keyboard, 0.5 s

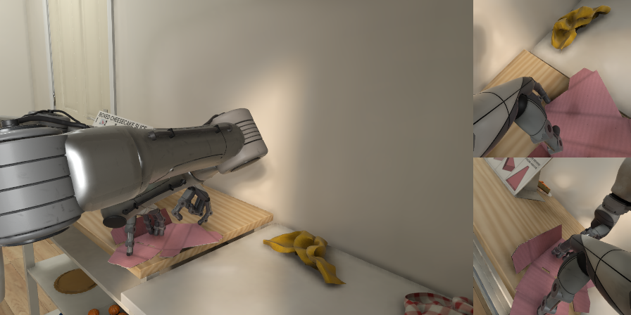R -238 511 929, 1 100 2, 36 -2 93, 104, tips 9 -10 133, 25 112 135, 7 113 136, -11 113 131. L -119 500 1040, -26 93 -24, -83 -35 -44, 33, tips 15 -19 122, 16 -90 125, 7 -47 80, -11 -43 72. Base. Camera 527, 2 27 96, 100 -6 0

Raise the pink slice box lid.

L> a12 r24 w6 k12 e5 l3 x16 index 1 6 -2
